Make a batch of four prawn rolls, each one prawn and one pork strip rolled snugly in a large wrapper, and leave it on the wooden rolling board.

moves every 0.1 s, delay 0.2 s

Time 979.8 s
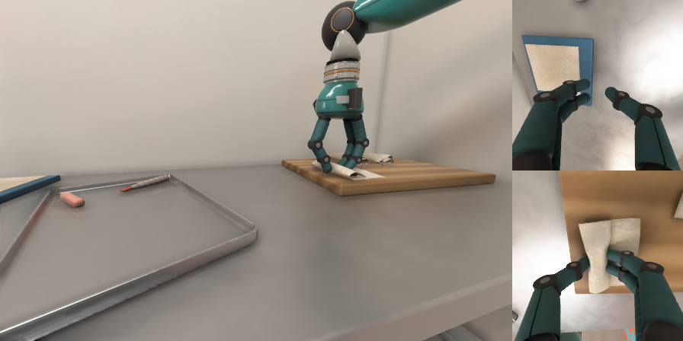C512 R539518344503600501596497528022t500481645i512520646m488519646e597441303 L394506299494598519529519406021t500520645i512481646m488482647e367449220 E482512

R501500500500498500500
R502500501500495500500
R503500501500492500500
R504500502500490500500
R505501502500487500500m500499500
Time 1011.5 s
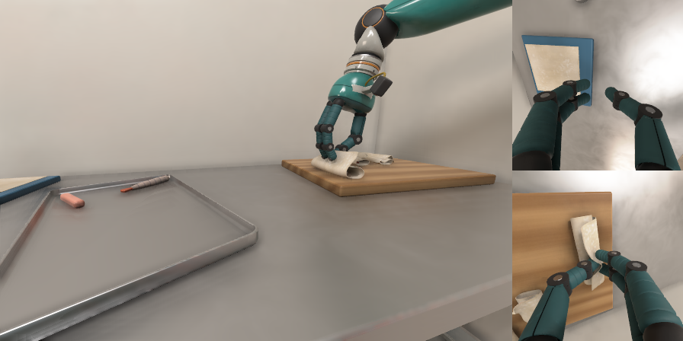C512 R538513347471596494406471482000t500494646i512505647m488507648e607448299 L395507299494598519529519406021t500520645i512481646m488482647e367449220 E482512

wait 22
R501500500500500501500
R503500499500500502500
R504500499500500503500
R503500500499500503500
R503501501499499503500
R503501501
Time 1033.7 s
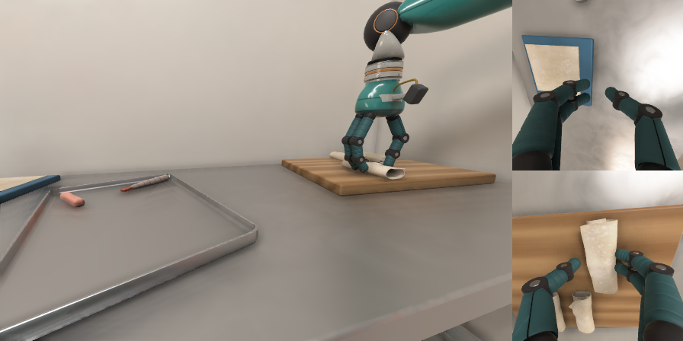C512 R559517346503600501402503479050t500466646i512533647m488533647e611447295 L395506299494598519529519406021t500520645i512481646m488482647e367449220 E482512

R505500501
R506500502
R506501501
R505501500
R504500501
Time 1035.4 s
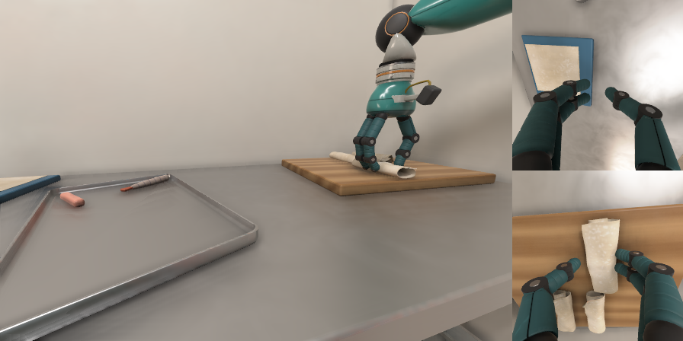C512 R565517347503600500402503479050t500466646i512533647m488533647e613448293 L395506299494598519529519406021t500520645i512481646m488482647e367449220 E482512

R505500501500500499500
R505500501
R504500501
R504500500
R504500500
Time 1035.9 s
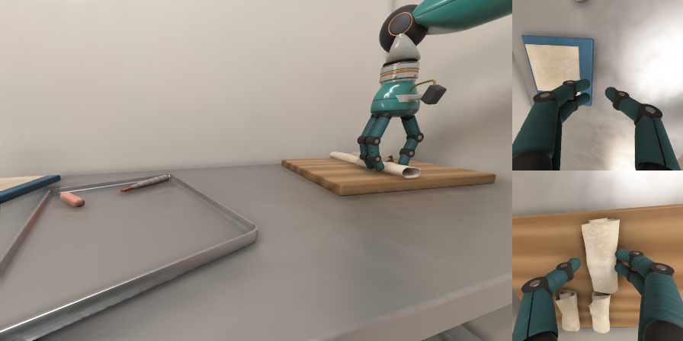C512 R568517348504600501402504479050t500466646i512533647m488533647e614448292 L395506299494598519529519406021t500520645i512481646m488482647e367449220 E482512

R504501500
R504501501500500499500
R504500501
R504500501
R503500501
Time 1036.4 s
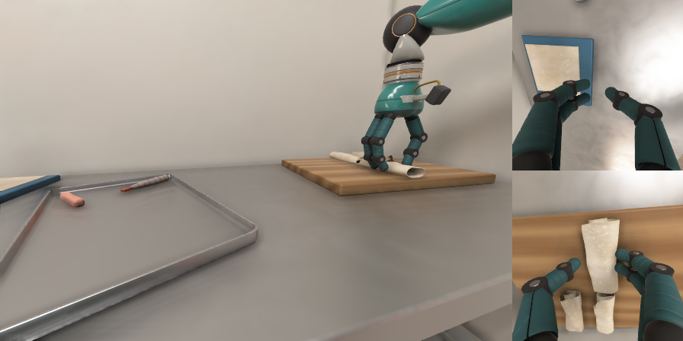C512 R570517348505600501402505479050t500466646i512533647m488533647e615448291 L394506299494598519529519406021t500520645i512481646m488482647e367449220 E482512

hold
hold
R499500500
R498499499
R497496499
R497493499
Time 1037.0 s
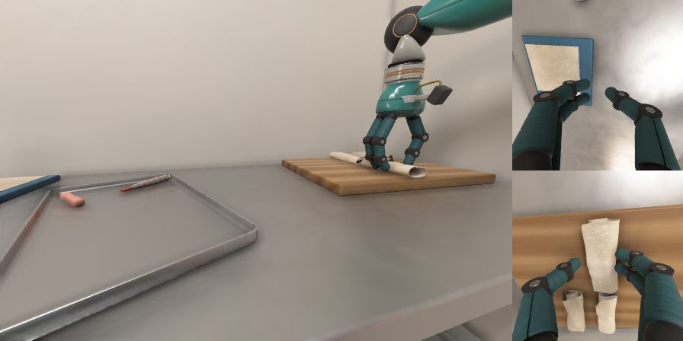C512 R570517348505600500402505480050t500466646i512533647m488533647e615448291 L395506299494598519529519406021t500520645i512481646m488482647e367449220 E482512

R498492499
R499492500
R500492501
R500492502
R500493502
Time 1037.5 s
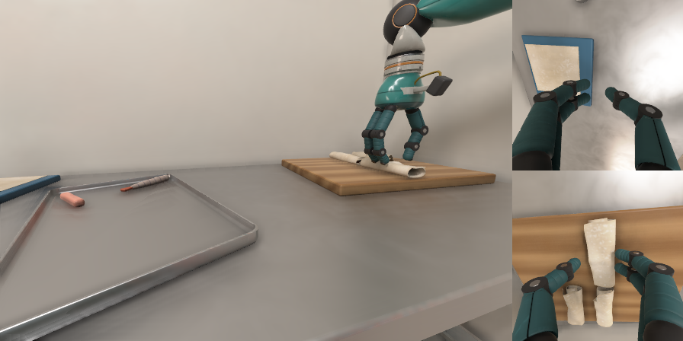C512 R569513348505600501402505479050t500466646i512533647m488533647e615447291 L395506299494598519529519406021t500520645i512481646m488482647e367449220 E482512

R500493503
R500492503
R499492503500500501500
R499493504
R499493504
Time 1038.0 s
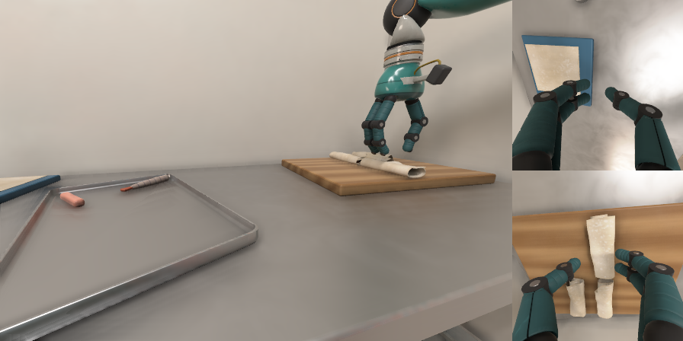C512 R569509349504600500402504480050t500466646i512533647m488533647e614447291 L394506299494598519529519406021t500520645i512481646m488482647e367449220 E482512

R499495503
R499497502500500501500
hold
R500500501500500500500
hold
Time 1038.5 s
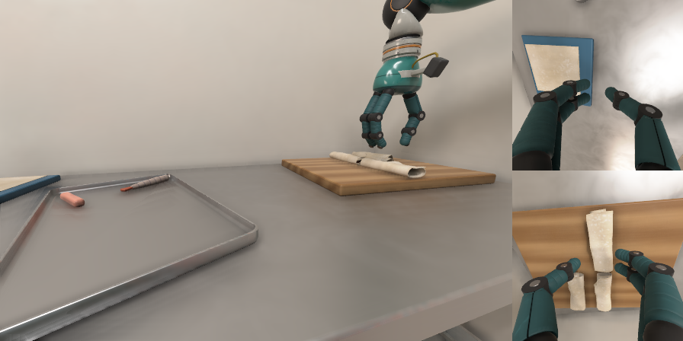C512 R569506351503600501402503479050t500466646i512533647m488533647e613446292 L395506299494598519529519406021t500520645i512481646m488482647e367449220 E482512

hold
hold
R499498505500499500500t500505500i500495500m500495500e496496503 L499501503t500509500i500491500m500491500
R497497511500497501500 L499503505t500512500i500488500m500487500
R496496514500497501500t500505500i500495500m500495500 L498505508499500500500t500511500
R497496514500497500500t500505500i500495500m500495500 L498506509498499500500
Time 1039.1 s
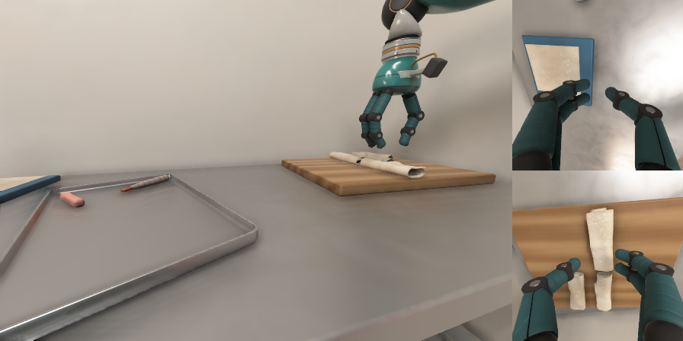C512 R568506352503600500402503479048t500467646i512532647m488532647e612446293 L394506299494598519529519406024t500521645i512480646m488480647e367449220 E482512

R497495515500497500500t500505500i500495500m500495500 L498506509
R496496515500497501500t500503499i500498499m500498499 L498506509
R496497514500497501500t500511497i500492498m500492498 L497506509499500499500
R497498514500497500500t500504499i500497499m500497499 L497507508
R497498515500497500500t500509498i500493499m500493499 L497509508499499500500
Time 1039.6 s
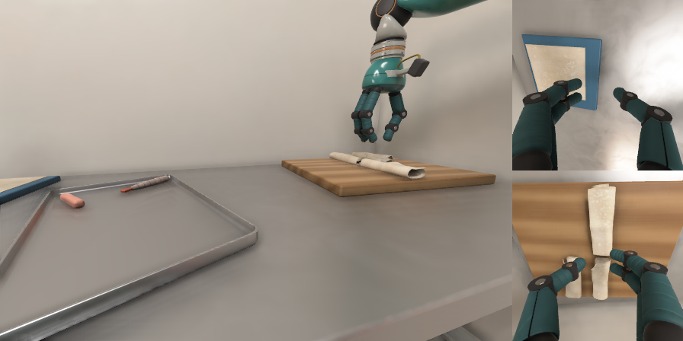C512 R566504360502600500404502473033t500474645i512525647m488525647e607445298 L393510304494598517530518406045t500532645i512470646m488469647e368451225 E482512

R497499516500497501500t500496502i500501501m500502501 L498510508499499500500
R497500516500497501500i500502501m500502501 L499509507499500500500
R496500515500497500500 L498509507
R496500515501498500500e486498509 L498510505499500500500
R496499516501498500500 L498510503
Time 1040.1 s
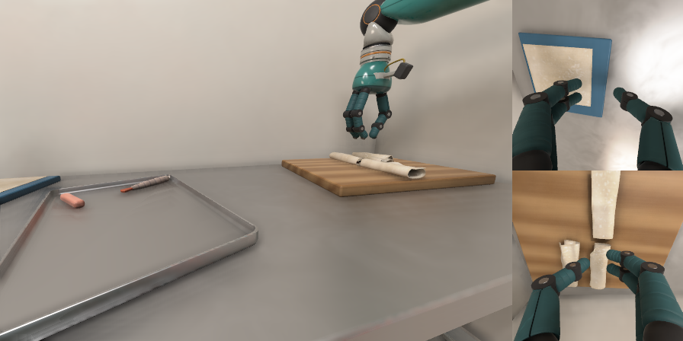C512 R565503369500600500406500467027t500477645i512522646m488522646e599447304 L392515309495599514531515406046t500532645i512469646m488469647e369454231 E482512

R496498515500497500500 L499508502
R497500514 L500506501
R498501508500499500500
R499500502
hold
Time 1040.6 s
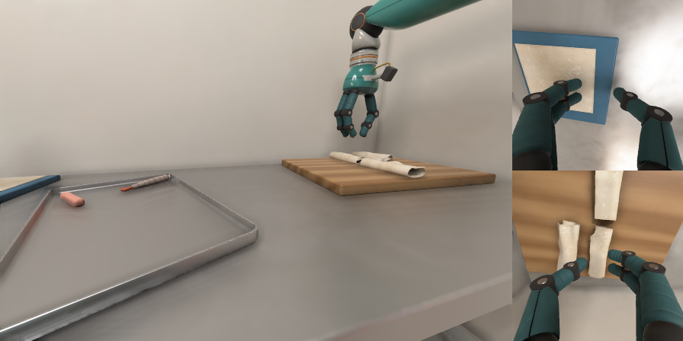C512 R562503377500600499407500463029t500476646i512523646m488523646e592447309 L391519310495599513531514406046t500532645i512469646m488469647e369455232 E482512

hold
hold
L499502500
L498504500499500499500
L498505500
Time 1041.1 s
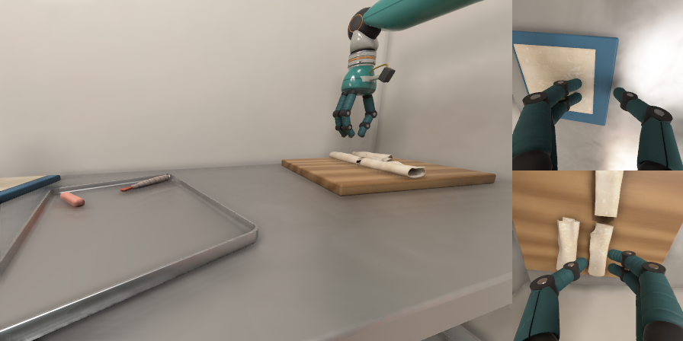C512 R562503377500600500407500463029t500476646i512523646m488523646e592447309 L391519310495599513531514406046t500532645i512469646m488469647e369455232 E482512

L499505499
L499504499499500500500
L499502500
L500502499
L500502498
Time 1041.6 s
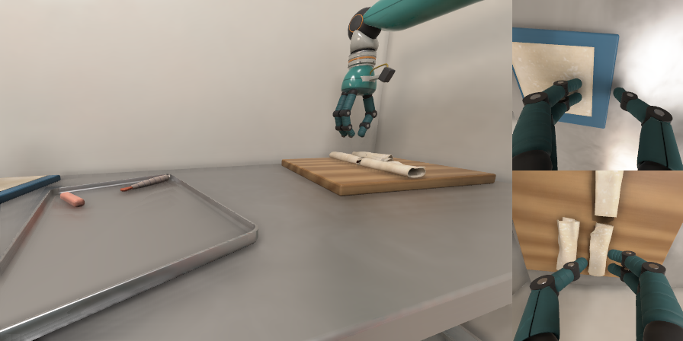C512 R562503377500600500407500463029t500476646i512523646m488523646e592446309 L391521310496599512531512406045t500532645i512470646m488469646e369456232 E482512

L501502496
L501502495m500501500
L501502494
L501502494m500502500
L501502494
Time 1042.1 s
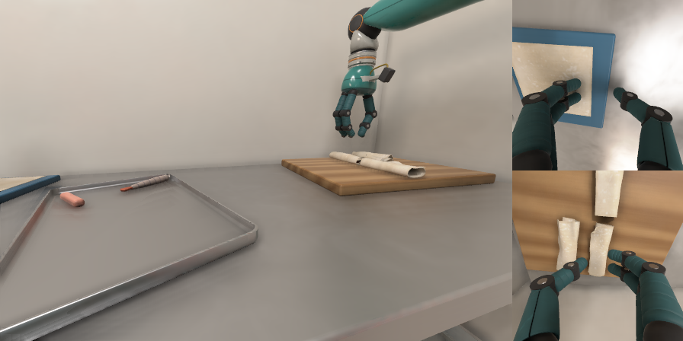C512 R562503377500600500407500463029t500476646i512523646m488523646e592447309 L391521308496599512531513406047t500532645i512468646m488468647e369456231 E482512

L501502494
L501502495i500501501m500503500
L502502495i500502501
L502503496
L502503497
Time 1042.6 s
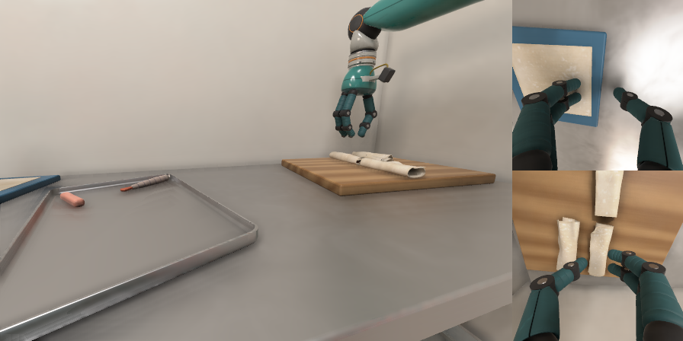C512 R562503377500600500407500463029t500476646i512523646m488523646e592447309 L392521306496599512531513406047t500532645i512467647m488468647e368456229 E482512

Li500505499m500499500
R500500501
Li500506499
hold
Li500505500
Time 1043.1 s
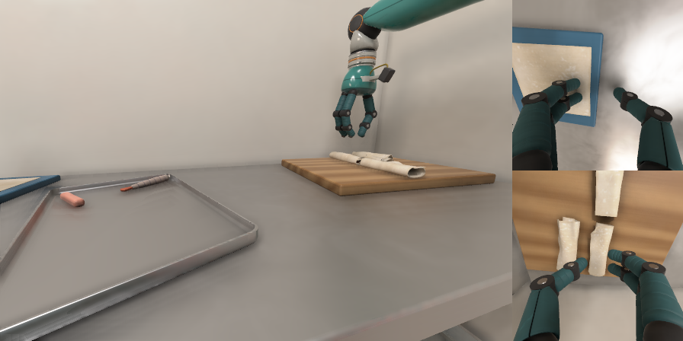C512 R562503377500600500407500463029t500476646i512523646m488523646e592447309 L392521305496599513531513406046t500532645i512467647m488470646e368456228 E482512

Li500505500
L501503498
L501502497
L501502496i500506499
L501502495
L501502495
L502502495
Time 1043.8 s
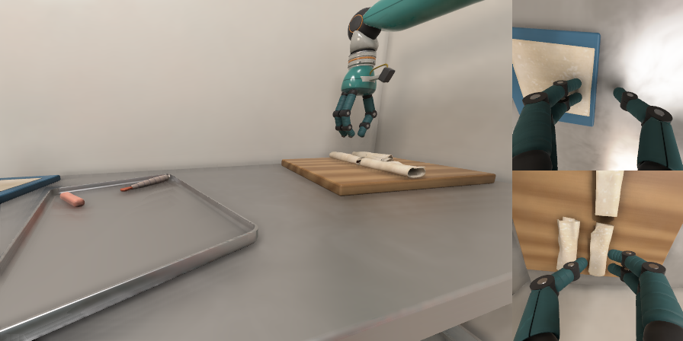C512 R562503377500600500407500463029t500476646i512523646m488523646e592447309 L392521304496599512531513406045t500532645i512470646m488469646e368455227 E482512

L502501495i500502500
L502501494
L502501495
L502501495i500501501m500501500
L502501496i500500501
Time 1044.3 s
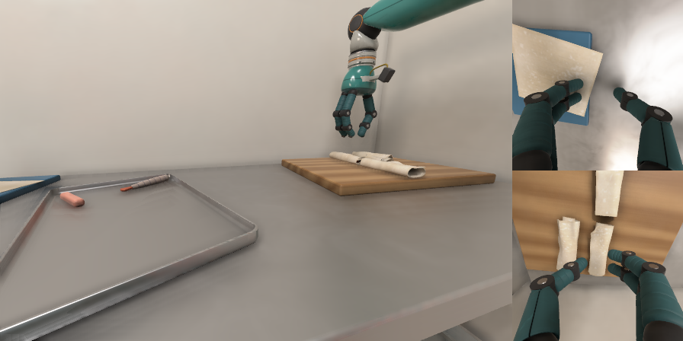C512 R562503377500600500407500463029t500476646i512523646m488523646e592447309 L393521301496599512531513406045t500532645i512471646m488468646e367455225 E482512

L501501497
L501501497i500501500
L500500498i500501500
L500499499500500500500
L500498500
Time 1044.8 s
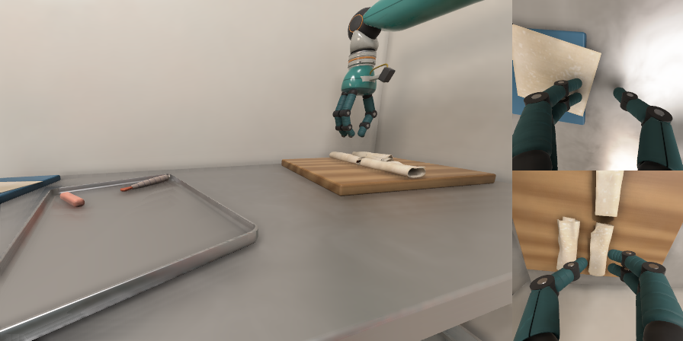C512 R562503377500600500407500463029t500476646i512523646m488523646e592447309 L394521300496599512531513406045t500532645i512470647m488469646e367455224 E482512

L500498500501500500500i500500499
Li500499499
Li500499500
hold
Lt500498500i500502500m500502500
L500499501t500489500i500511500m500511500
